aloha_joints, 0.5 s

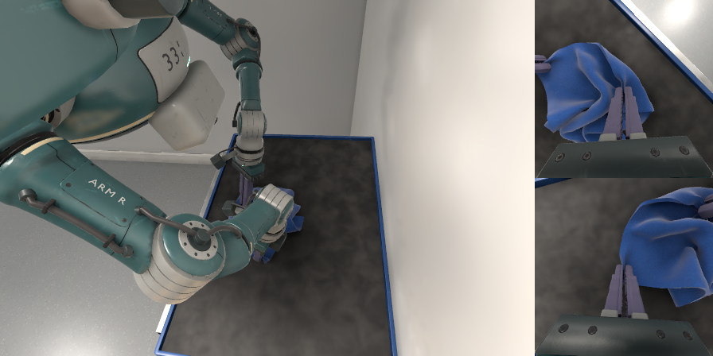R joints 50 16 -103 76 -110 61 -94, 210 -48 977, -24 8 -97, 33 94 0, 4. L joints 35 39 -94 106 -130 60 -60, 147 95 991, -18 -19 -96, -74 68 0, 3. Torso joints 857. Camera 351 -387 1620, -18 66 -73, 98 16 -10
[0.615, 0.688, -1.637, 1.847, -2.276, 1.052, -1.040, 0.04, 0.866, 0.283, -1.800, 1.334, -1.913, 1.065, -1.643, 0.04, 0.857]

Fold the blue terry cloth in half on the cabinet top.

[0.674, 0.766, -1.589, 2.045, -2.288, 1.160, -0.927, 0.00, 0.964, 0.386, -1.773, 1.579, -1.955, 1.144, -1.443, 0.00, 0.857]
